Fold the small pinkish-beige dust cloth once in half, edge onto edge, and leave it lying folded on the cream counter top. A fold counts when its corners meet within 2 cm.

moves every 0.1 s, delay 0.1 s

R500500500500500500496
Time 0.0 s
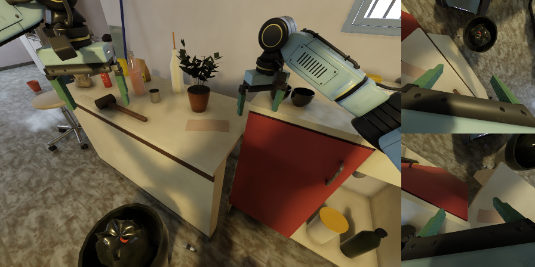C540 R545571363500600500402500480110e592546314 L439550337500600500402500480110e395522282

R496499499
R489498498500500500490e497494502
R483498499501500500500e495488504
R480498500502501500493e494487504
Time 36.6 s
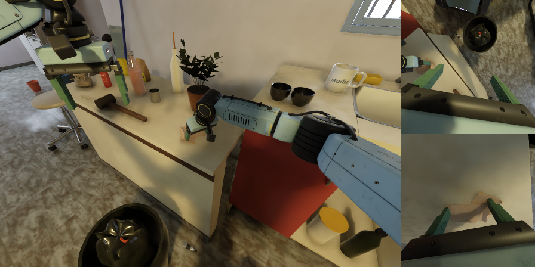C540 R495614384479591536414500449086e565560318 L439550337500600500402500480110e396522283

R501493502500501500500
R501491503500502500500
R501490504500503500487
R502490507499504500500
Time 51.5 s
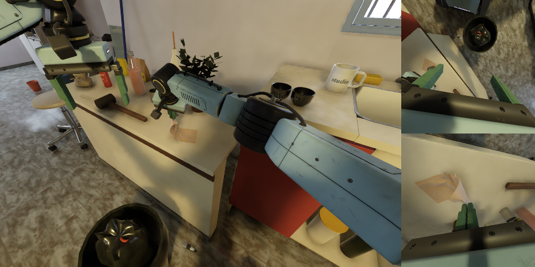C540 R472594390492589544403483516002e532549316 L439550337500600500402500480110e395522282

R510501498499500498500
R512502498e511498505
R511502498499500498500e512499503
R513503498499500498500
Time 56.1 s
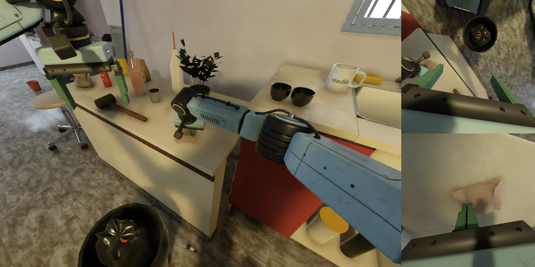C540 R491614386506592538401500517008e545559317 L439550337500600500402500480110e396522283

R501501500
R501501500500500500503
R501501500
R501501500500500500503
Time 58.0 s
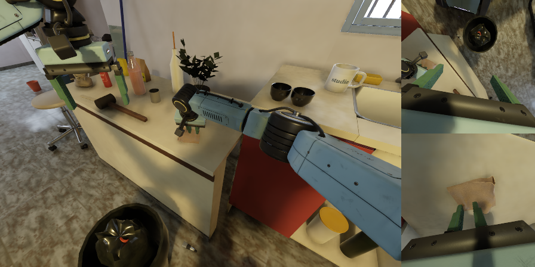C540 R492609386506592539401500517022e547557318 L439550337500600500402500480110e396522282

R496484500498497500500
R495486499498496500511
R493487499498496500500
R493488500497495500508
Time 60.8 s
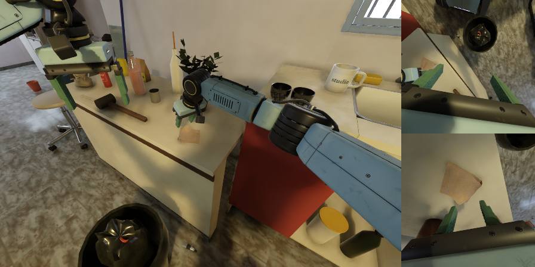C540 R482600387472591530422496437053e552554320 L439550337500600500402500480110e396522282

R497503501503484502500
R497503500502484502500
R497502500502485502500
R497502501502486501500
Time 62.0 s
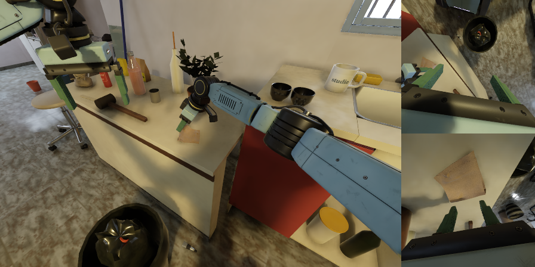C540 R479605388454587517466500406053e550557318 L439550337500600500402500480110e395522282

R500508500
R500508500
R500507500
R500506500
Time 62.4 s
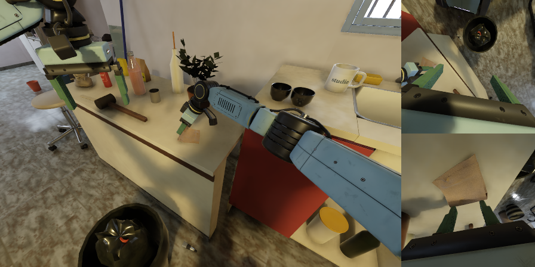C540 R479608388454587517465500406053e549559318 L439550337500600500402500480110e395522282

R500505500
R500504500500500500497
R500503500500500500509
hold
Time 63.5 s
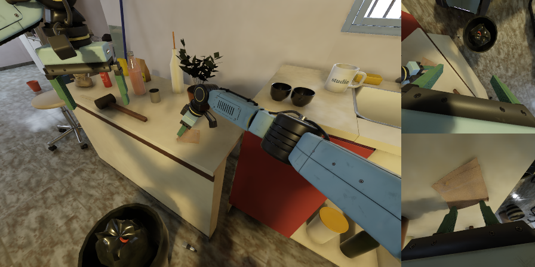C540 R480611388454587517465500406052e549560318 L439550337500600500402500480110e396522282

R501504500
R501504500
R501504500
R501505500
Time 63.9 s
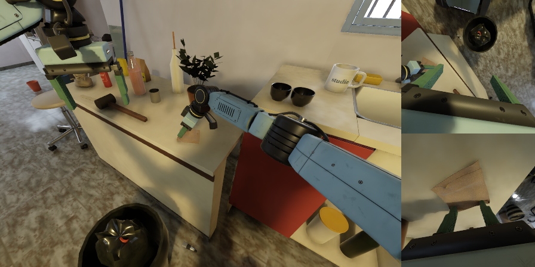C540 R480612388454587517465500406052e549560317 L439550337500600500402500480110e396522283

R501504500
R501504500
R500504500
R500500500
hold
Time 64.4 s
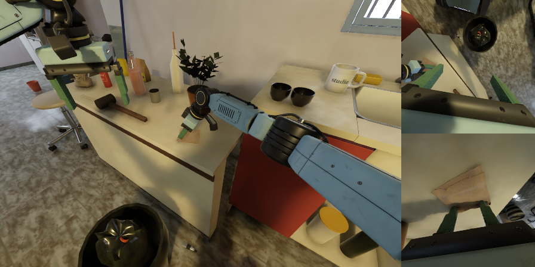C540 R480614388453587517465500406052e548561317 L439550337500600500402500480110e395522283

hold
hold
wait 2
R501498500
R501495500
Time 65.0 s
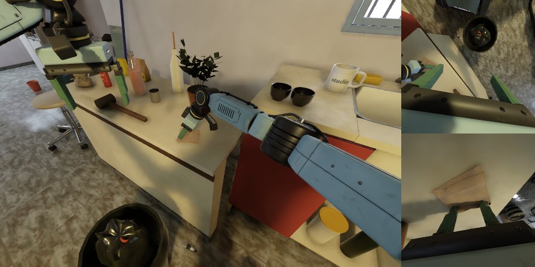C540 R480613388454587517465500406052e549561317 L439550337500600500402500480110e396522282

R501490500
R500486500
R501483499
R502480498
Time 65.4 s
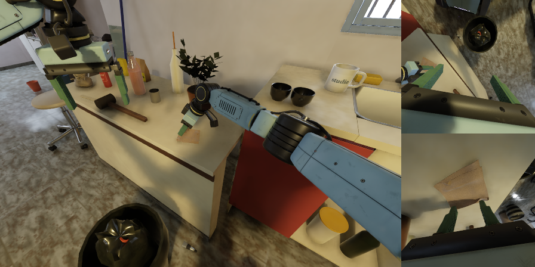C540 R481608388454587517465500406052e551559318 L439550337500600500402500480110e396522282

R504477497
R504475496500500500512
R505474494
R504475492499499500514
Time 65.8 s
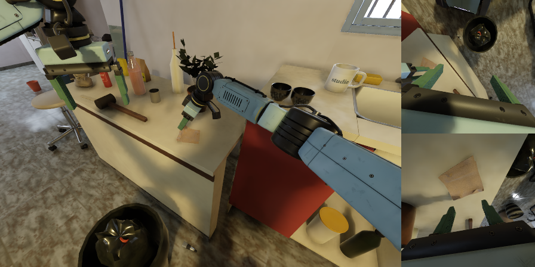C540 R482598386454587517465500406064e554557319 L439550337500600500402500480110e396522282

R505477492
R505478491500500500511
R506479490
R506481490500500500512
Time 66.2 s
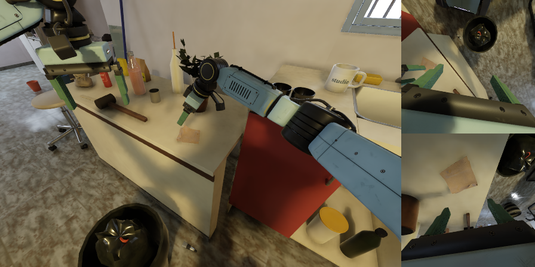C540 R485587382454587517465500406087e561554320 L439550337500600500402500480110e395522282

R506484491
R506486491499500500511e512494500
R505488492e510494500
R504491494e507496500
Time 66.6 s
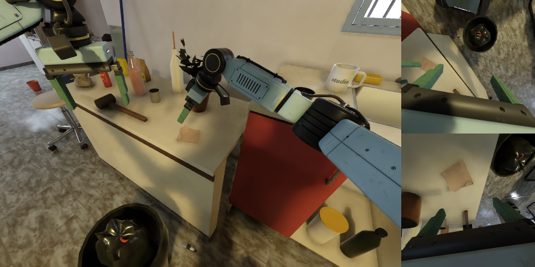C540 R487581378454587517465500406110e565552320 L439550337500600500402500480110e395522282

R502494496
R501496497
R501498499
hold
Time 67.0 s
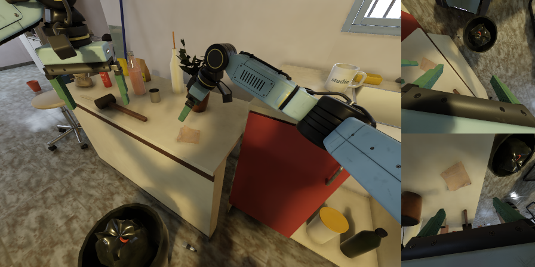C540 R488578376454587516465499406110e568551320 L439550337500600500402500480110e396522283

hold
hold
hold
hold
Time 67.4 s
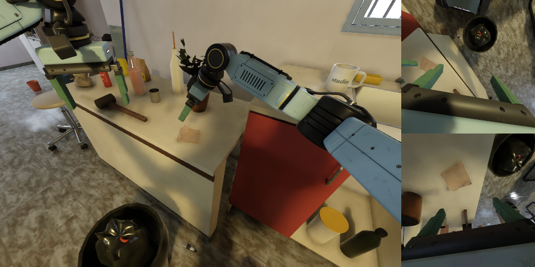C540 R488579377454587516465499406110e568551320 L439550337500600500402500480110e396522282

hold
hold
hold
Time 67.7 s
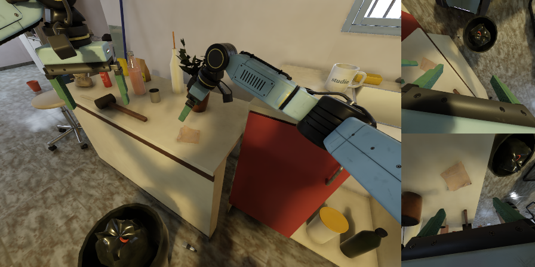C540 R488579377454587516465499406110e568551320 L439550337500600500402500480110e396522282

hold
hold
hold
hold
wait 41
done
